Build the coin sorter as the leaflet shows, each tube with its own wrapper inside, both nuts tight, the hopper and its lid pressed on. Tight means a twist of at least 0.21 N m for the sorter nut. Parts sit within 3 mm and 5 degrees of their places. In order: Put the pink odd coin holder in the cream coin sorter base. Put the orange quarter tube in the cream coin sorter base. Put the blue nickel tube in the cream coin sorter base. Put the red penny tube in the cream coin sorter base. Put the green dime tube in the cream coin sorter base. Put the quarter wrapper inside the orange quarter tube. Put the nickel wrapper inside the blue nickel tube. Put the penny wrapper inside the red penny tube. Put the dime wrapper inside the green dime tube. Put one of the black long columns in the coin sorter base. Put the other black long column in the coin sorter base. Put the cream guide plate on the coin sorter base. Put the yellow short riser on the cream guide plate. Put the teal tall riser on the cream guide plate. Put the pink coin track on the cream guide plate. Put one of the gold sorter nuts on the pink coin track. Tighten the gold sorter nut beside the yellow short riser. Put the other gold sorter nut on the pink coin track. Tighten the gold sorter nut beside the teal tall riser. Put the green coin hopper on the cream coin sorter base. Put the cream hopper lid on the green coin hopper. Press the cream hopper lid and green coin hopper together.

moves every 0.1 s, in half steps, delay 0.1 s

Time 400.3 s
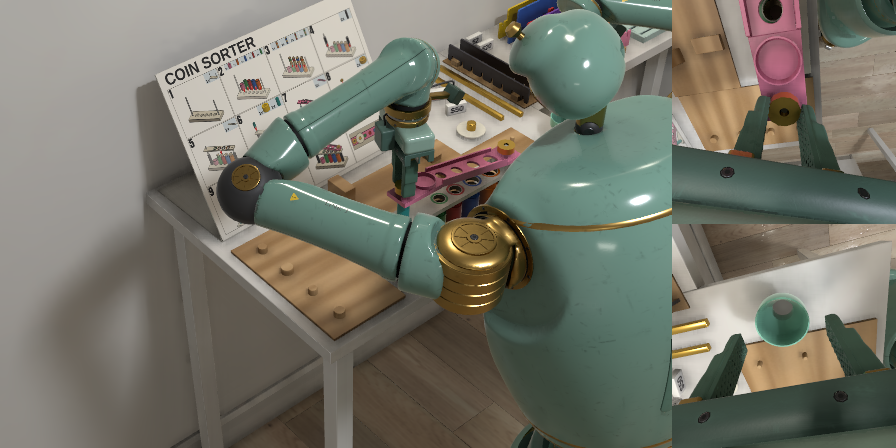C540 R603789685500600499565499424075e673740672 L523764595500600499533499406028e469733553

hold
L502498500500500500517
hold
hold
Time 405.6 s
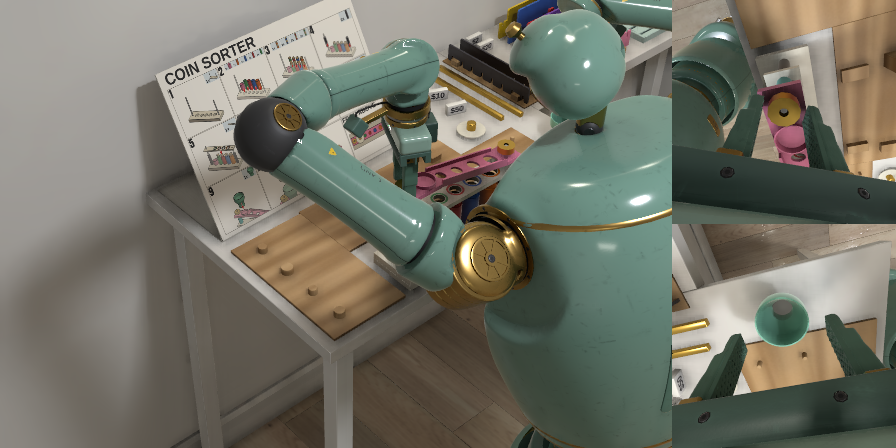C540 R603789685500600499565499424075e673740672 L523764593501600501476499597039e478698537

L500500500500500500497
hold
L500498498500500500497
hold
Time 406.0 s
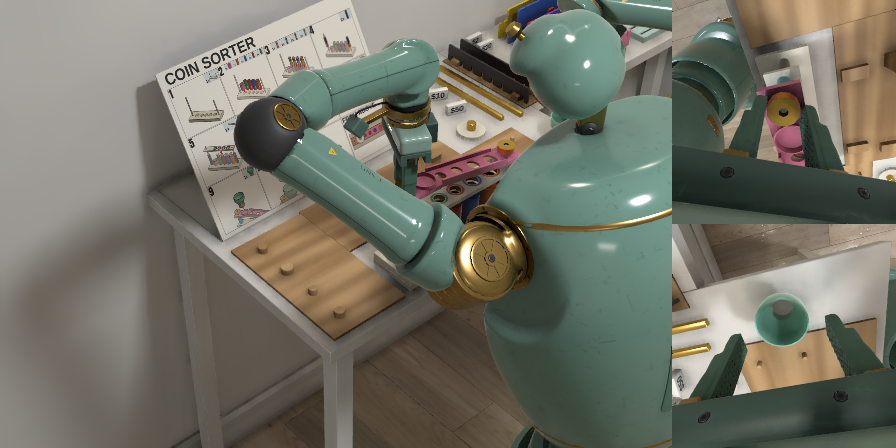C540 R603789685500600499565499424075e673740672 L523764593501600501476499597033e478698537

L502498500500500500497
L502500500
L502500500500500500497
hold
hold
L500500498
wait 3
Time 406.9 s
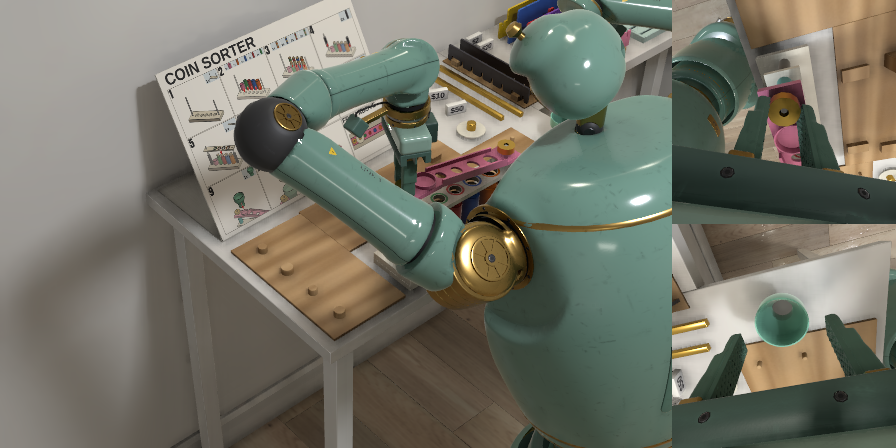C540 R603789685500600499565499424075e674740672 L523764593501600501476499597027e478698537

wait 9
L500498500
hold
hold
hold
L500498500500514500500
L500498500500544500500
L500500500502568500500
L500500500502576500500
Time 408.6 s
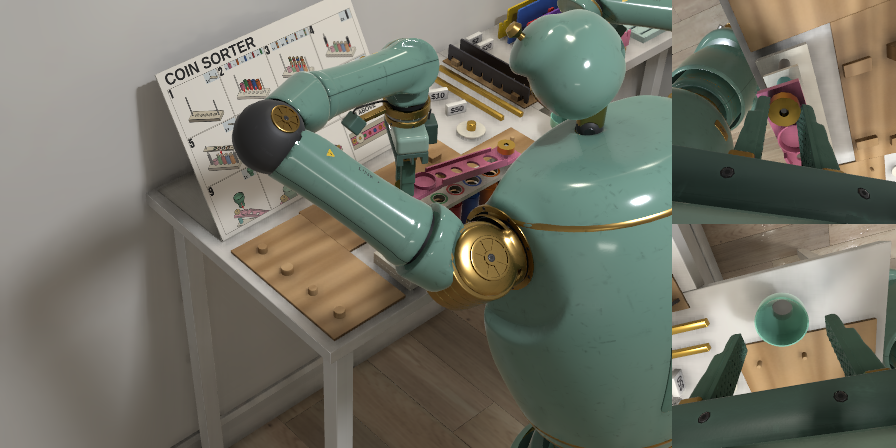C540 R603789685500600499565499424075e673740672 L523764593502600501491499600027e477700538

L500498498500578502500
L500498498500580500500
L502498498502580500500
L502498498502578500500
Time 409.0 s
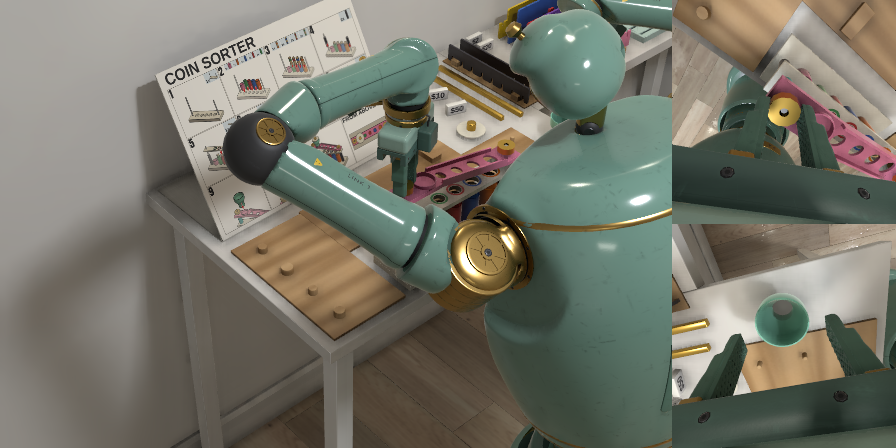C540 R603789685500600499565499424075e674740672 L523764593502600500548499587028e473707541

L502498500500578500500
L500498500500578500500
L500498500502578500500
L502498500502578500500
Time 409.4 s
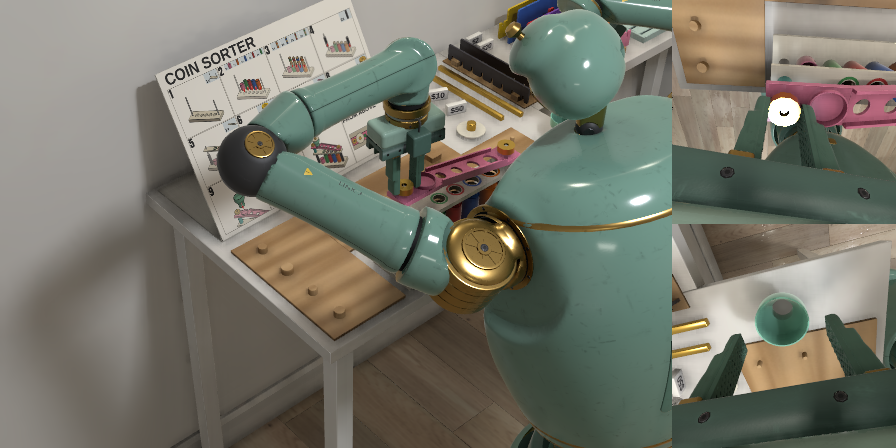C540 R603789685500600499565499424075e673740672 L522764593501600499589499545027e471714544

L502498498500578500500
L502500498500578500500
L502498498502578500500
L502498498502578498500
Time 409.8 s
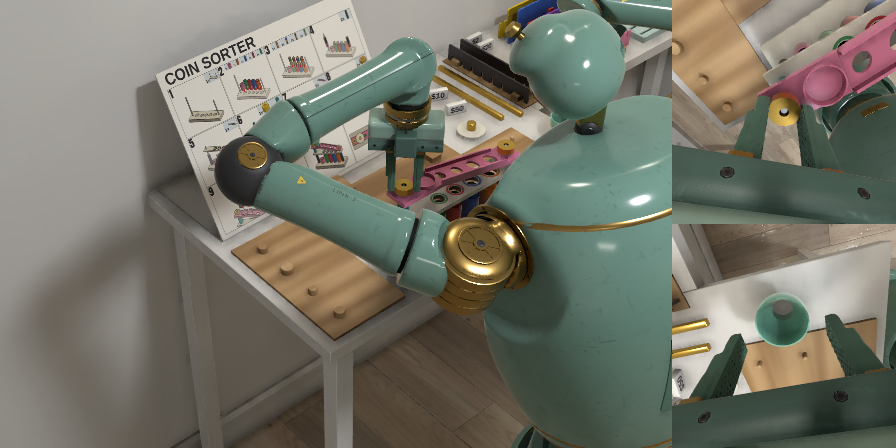C540 R603789685500600499565499424075e673740672 L522764594501600499599499487027e469721547

L502498500500578498500
L502500500500578500500
L500500500500578500500
L500500498500578500500
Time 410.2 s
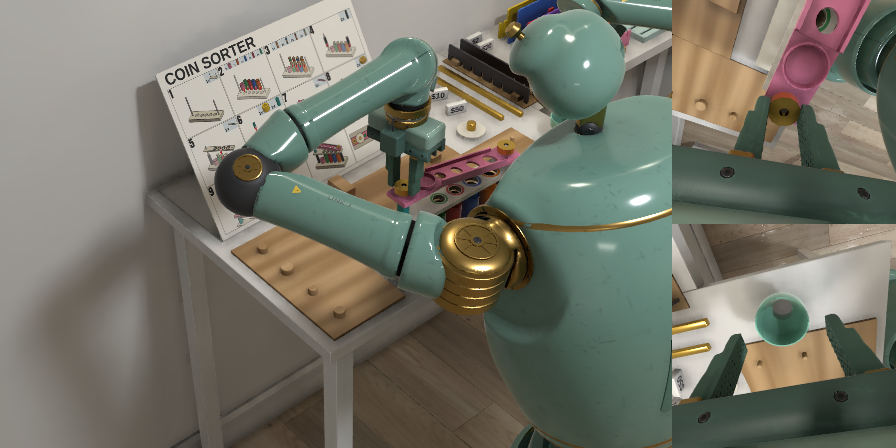C540 R603789685500600499565499424075e673740672 L522764594501600499579499439028e469728551

L500500498500578500500
L500500500500564500500
L500500500502534500500
hold
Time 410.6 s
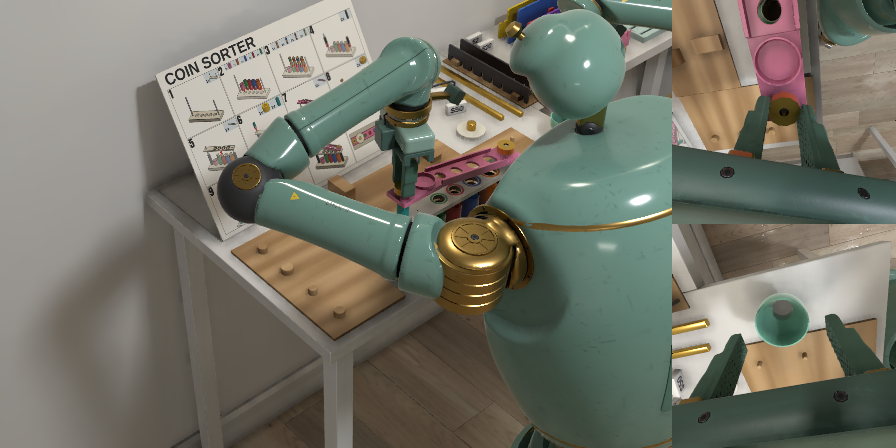C540 R603789685500600499565499424075e674740672 L523764595499600499527499404027e469733553

L500500498500500500500
hold
L500500500500500500517
hold
hold
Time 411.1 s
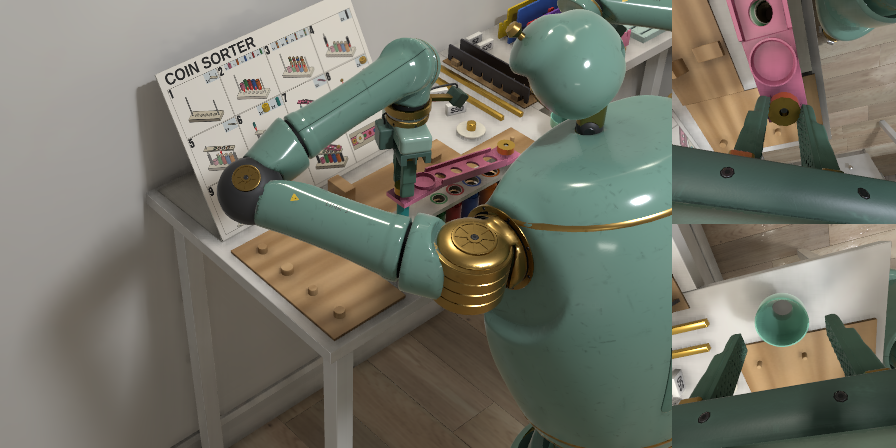C540 R603789685500600499565499424075e673740672 L523764595500600499523499403027e469733553

hold
L502498498
hold
hold
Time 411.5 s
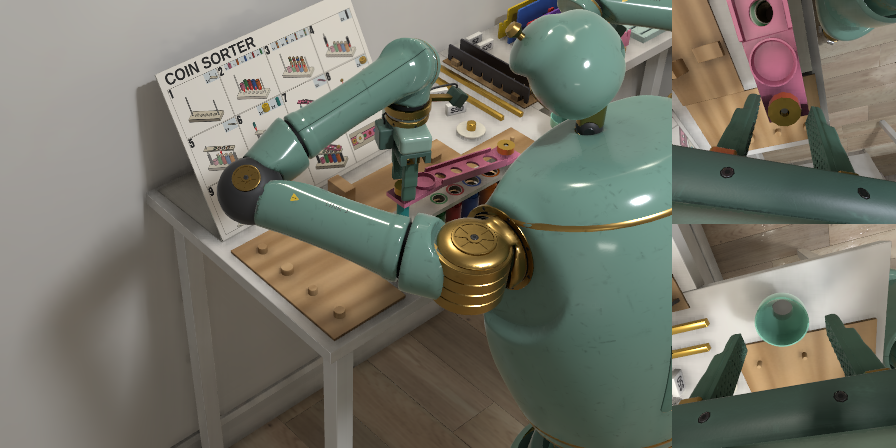C540 R603789685500600499565499424075e673740672 L523764595500600499523499403044e469733553

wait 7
L500498500500490500500
L500498500500466500500
L502500498500448500500
L502500498500440500500
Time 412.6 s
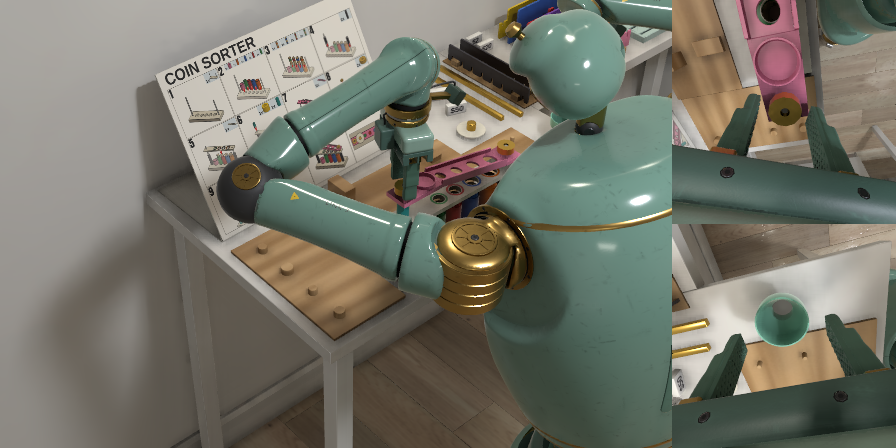C540 R603789685500600499565499424075e673740672 L523764595500600499535499406044e469732553

L502498500500440500500
L500498500500440500500
L500498498500440500500
L502498498500440500500
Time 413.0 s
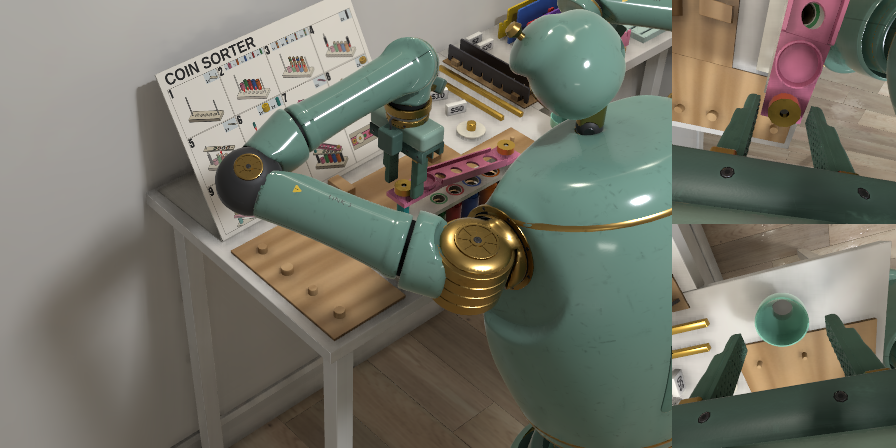C540 R603789685500600499565499424075e673740672 L522764595500600499573499431044e469726550

L502500500500440500500
L502500500500440500500
L500498498500440500500
L500498498500440500500
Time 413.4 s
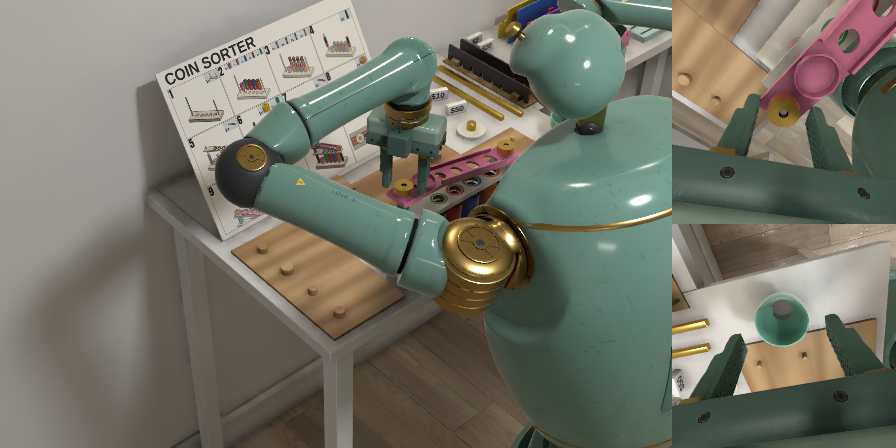C540 R603789685500600499565499424075e673740672 L522764594501600499596499471044e469721548

L500498498500440500500
L502498498500440500500
L502498498500440500500
L500500500500440500500
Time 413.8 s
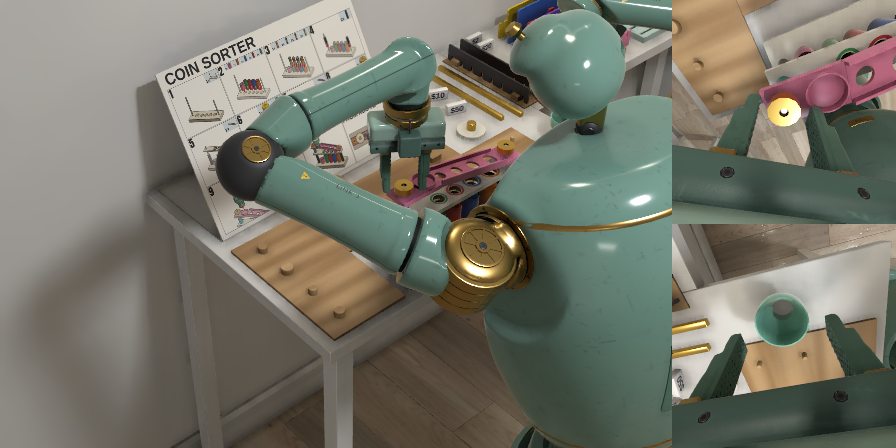C540 R603789685500600499565499424075e673740672 L522764594501600499599499517044e470715545

L500500500500440500500
L502498500500440500500
L502498500500440500500
L500498498500440500500
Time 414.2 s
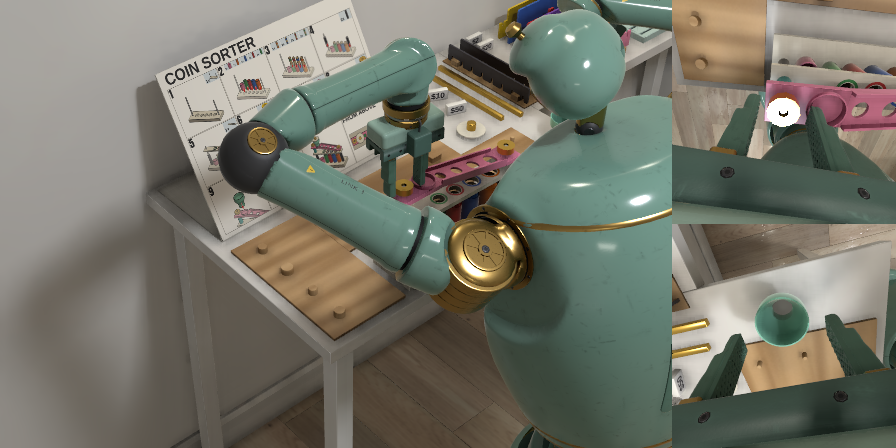C540 R603789685500600499565499424075e673740672 L522764593502600499580499560044e472710542

L500498498500440500500
L500500500500440500500
L500500500500440500500
L500498500500440500500
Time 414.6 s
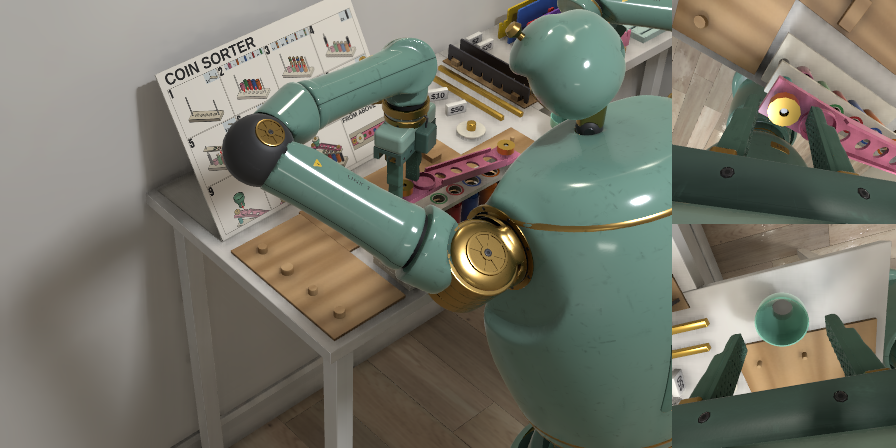C540 R603789685500600499565499424075e673740672 L523764593502600500545499589044e474706540

L502498498500440500500
L502498500500440500500
L502498500500440500500
L500500500500448500500
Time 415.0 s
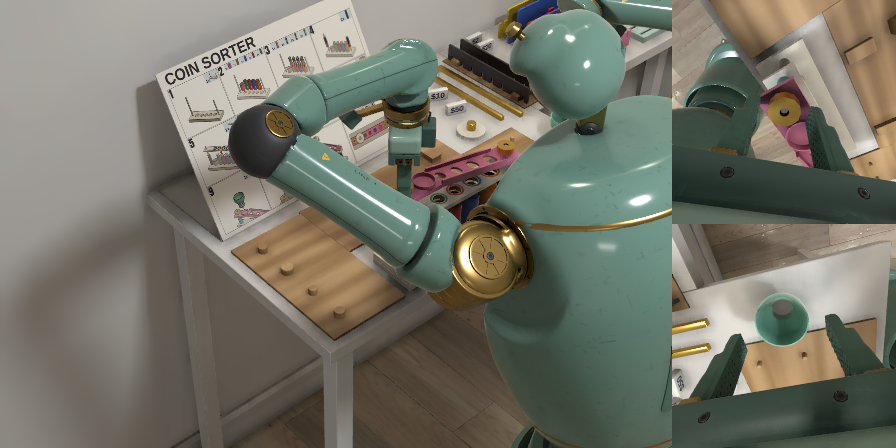C540 R603789685500600499565499424075e673740672 L523764593502600501506499600044e476701538

L500500498500472500500
hold
hold
L500498500
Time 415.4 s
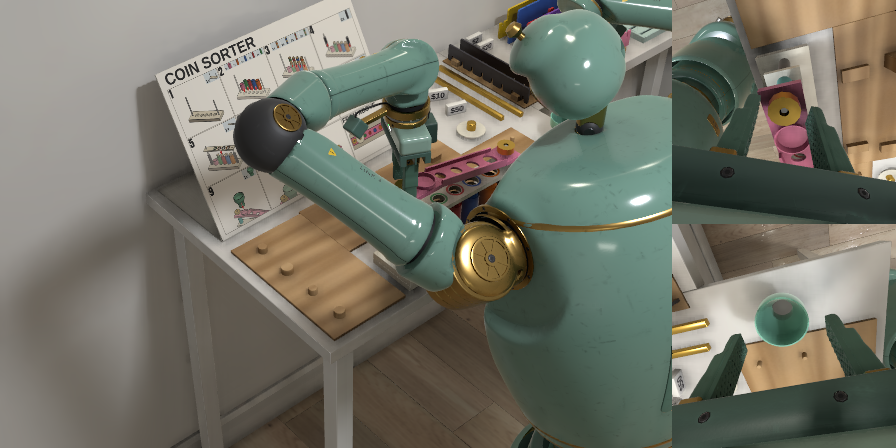C540 R603789685500600499565499424075e673740672 L523764593502600501476499597044e478698537

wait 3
L500500500500500500497
hold
L500500498500500500497
hold
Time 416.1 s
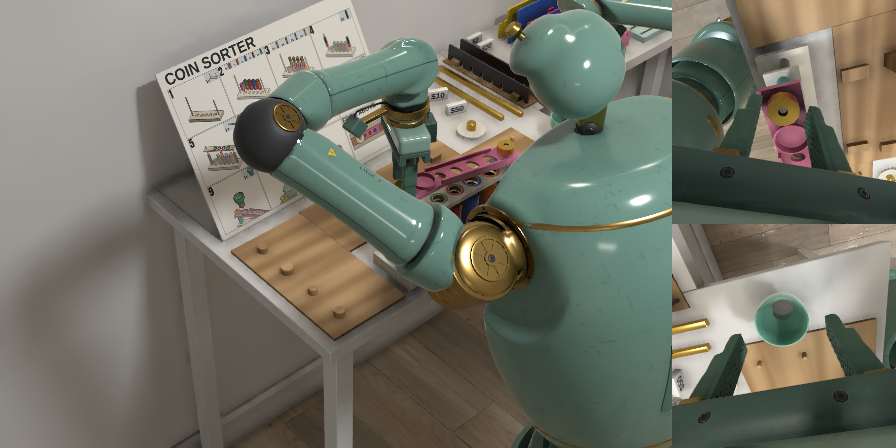C540 R603789685500600499565499424075e673740672 L523764593502600501477499597041e478698537

L502498498500500500497
L502498500
L500498500500500500497
hold
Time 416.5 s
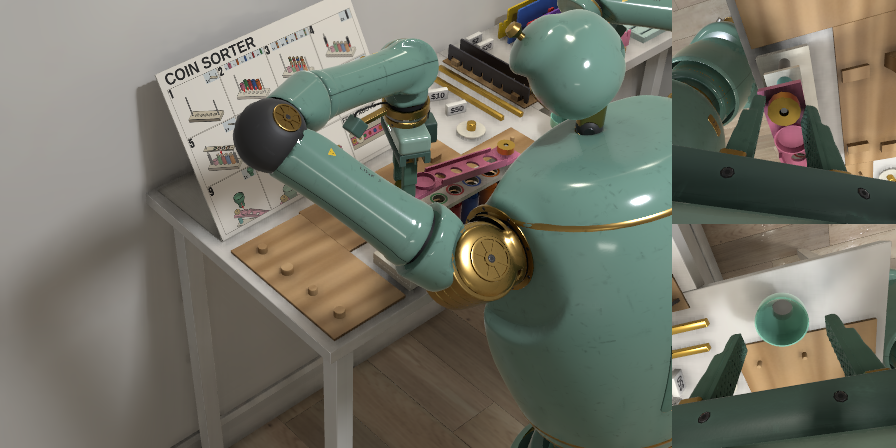C540 R603789685500600499565499424075e673740672 L523764593502600501477499597035e478698537

L500500498500500500497
hold
L502500500500500500497
hold
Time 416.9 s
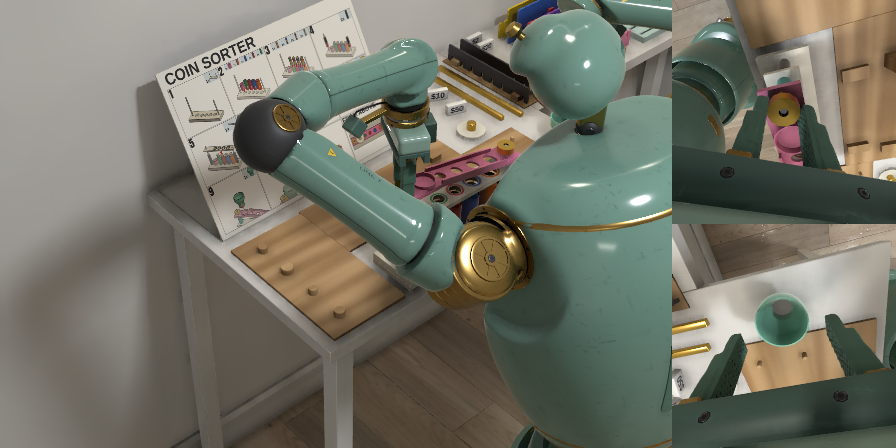C540 R603789685500600499565499424075e673740672 L523764593502600501477499597029e478698537

L500498500500500500497
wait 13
L502498500
hold
hold
hold
hold
hold
L502498500500512500500
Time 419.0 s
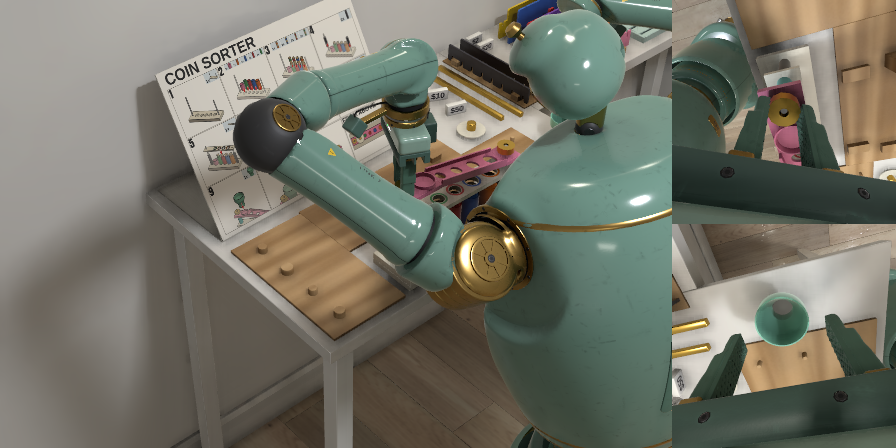C540 R603789685500600499565499424075e673740672 L523764593502600501477499597027e478698537

L500498498500544500500
L500498498500570500500
L500498500502578500500
L500498500502578500500
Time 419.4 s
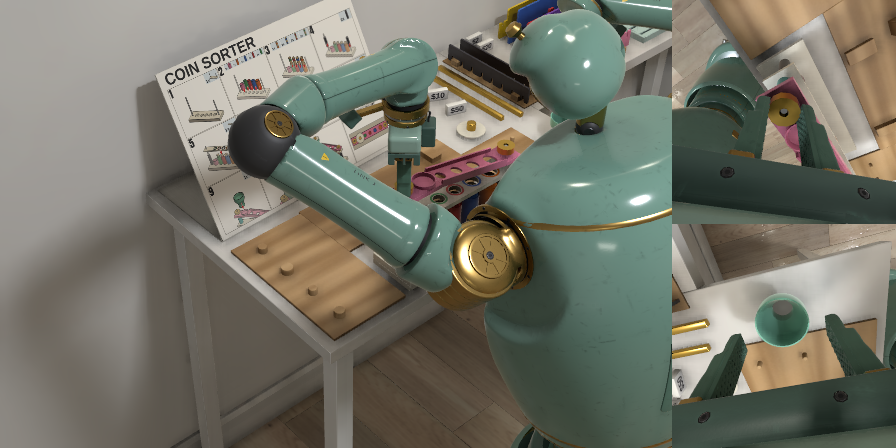C540 R603789685500600499565499424075e674740672 L523764593502600500514500599027e476702538

L502498498502578500500
L502498498500578500500
L502498498500578500500
L502498498502578500500
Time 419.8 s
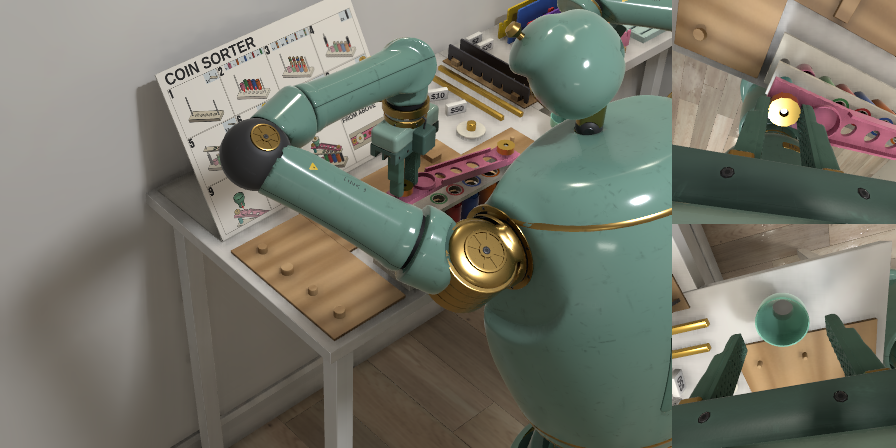C540 R603789685500600499565499424075e674740672 L522764593502600500561499579028e472709541

L500500500502578500500
L500500500502578500500
L500500500500578500500
L500498498500578500500
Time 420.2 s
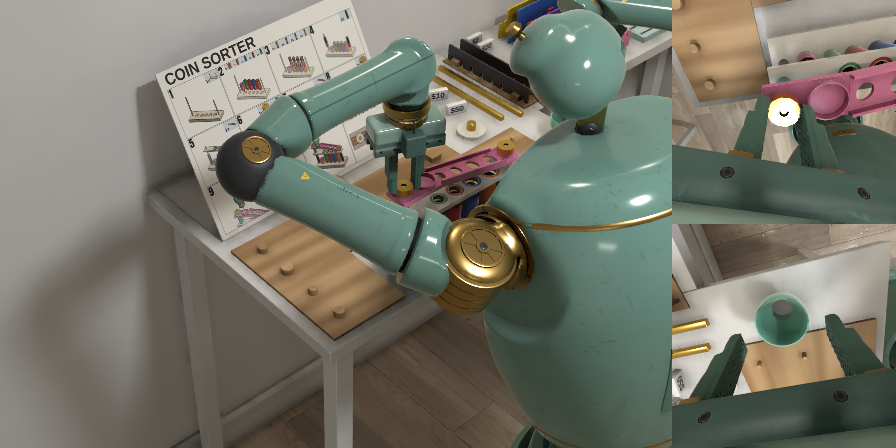C540 R603789685500600499565499424075e673740672 L522764593501600499597499524027e470716545

L500498498502578500500
L502498498502578500500
L502498498500578500500
L502498498500578500500
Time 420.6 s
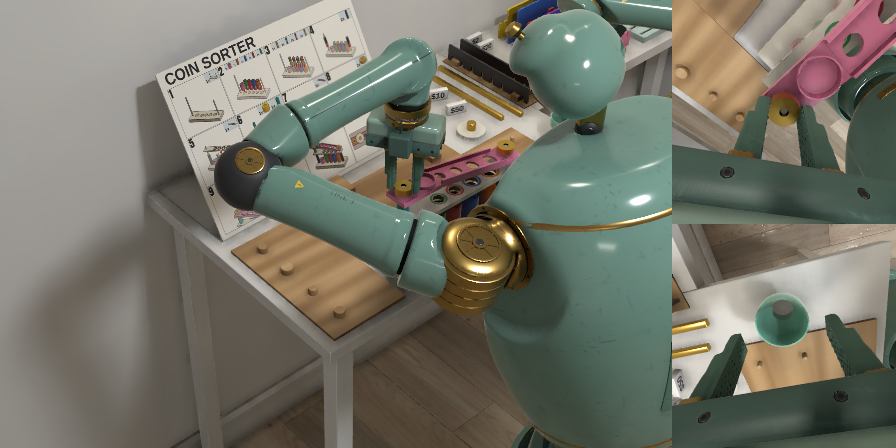C540 R603789685500600499565499424075e674740672 L522764594500600499594499465028e469723548

L500498500500578500500
L500498500500578500500
L500498500502578500500
L500498498502578500500
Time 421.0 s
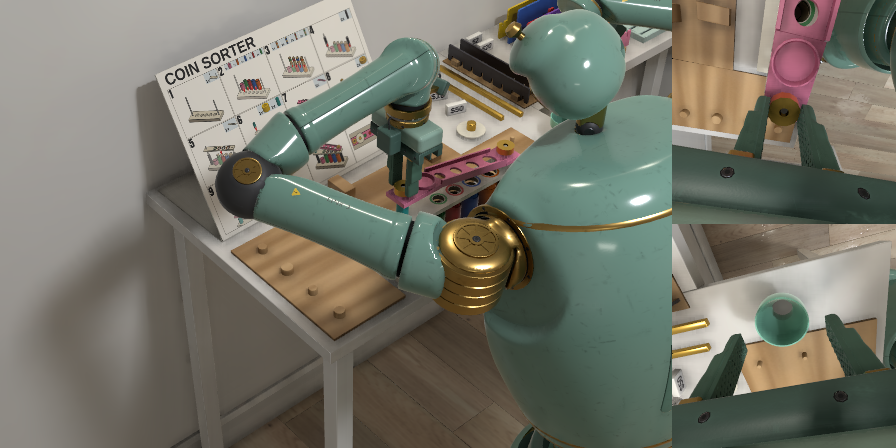C540 R603789685500600499565499424075e673740672 L522764594499600499557499418028e469729551

L502498498500564500500
L502498498500534500500
hold
hold
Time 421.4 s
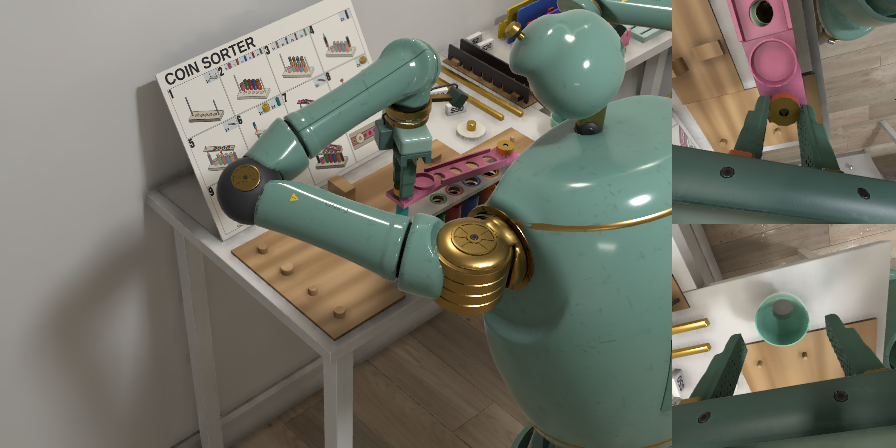C540 R603789685500600499565499424075e673740672 L523764594499600499524500403027e469733553

L502498498500500500517e499492494
hold
hold
L500500500
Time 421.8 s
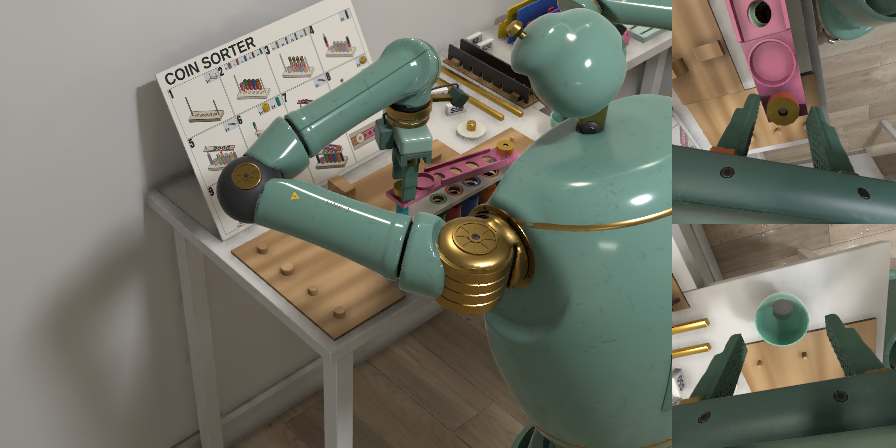C540 R603789685500600499565500424075e673740672 L523763594499600500523500403044e469732552

hold
hold
hold
hold
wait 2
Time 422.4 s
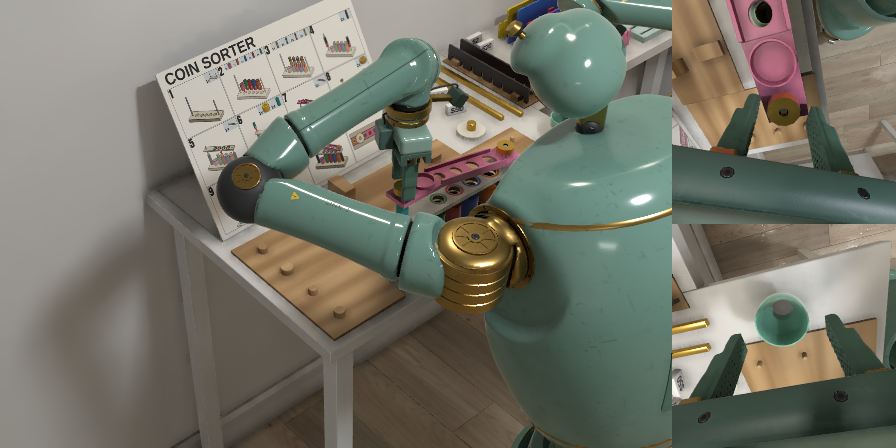C540 R603789685500600499565499424075e673740672 L523764594499600499523500403044e469732553

hold
L500500500500484500496e499486492
L500500500500466500500e498472484
L500500498500442500500
L500500498500420498497
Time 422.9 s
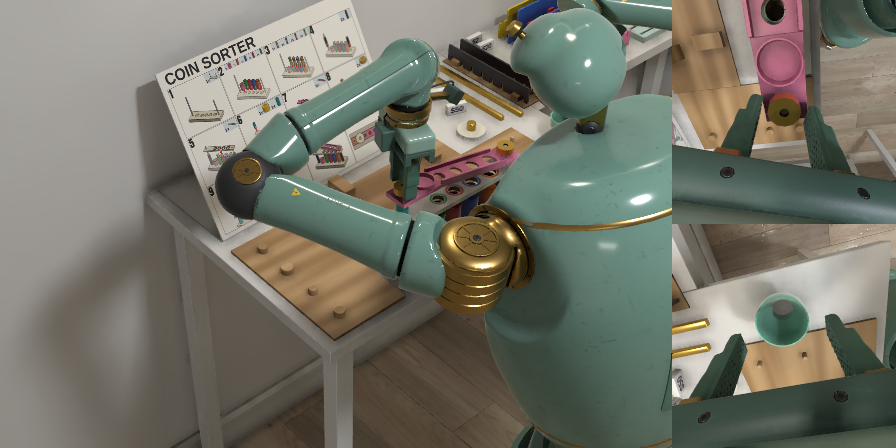C540 R603789685500600499565499424075e674740672 L523764594499600499540499408040e469729551

L500498498500406500500
L502498498500400500500
L502498500502398500500
L500500500502398500500
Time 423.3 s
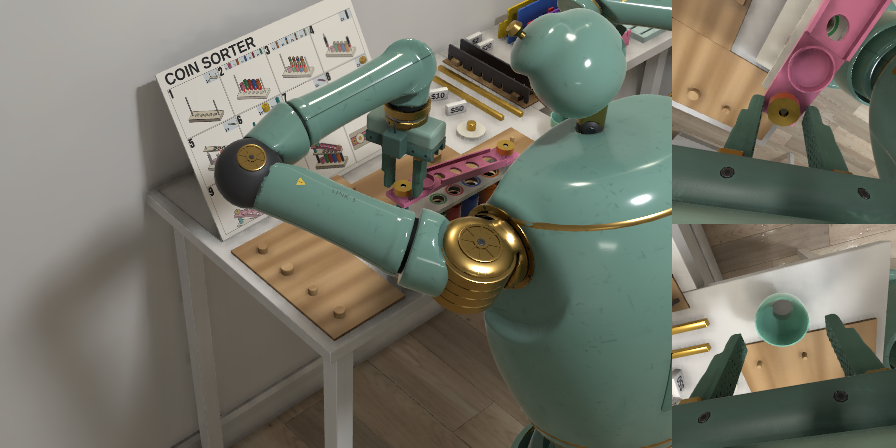C540 R603789685500600499565499424075e673740672 L522764594501600499591499458037e469721547

L500500498500400500500
L502498498500400500500
L502498500500398500500
L500500500500398500500
